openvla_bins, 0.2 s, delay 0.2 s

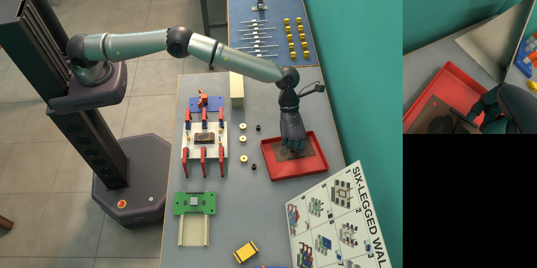R 316 38 1081, 11 60 79, 13 78 -61, 22, tips 15 21 124, 16 73 125, 7 44 73, -10 41 63, -22 40 58. Base. Camera 972, -12 -57 -81

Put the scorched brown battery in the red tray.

95 117 121 129 131 131 60 128 128 128 128 128 128 128 128 128 128 128 128 128 128 128 128 128 128
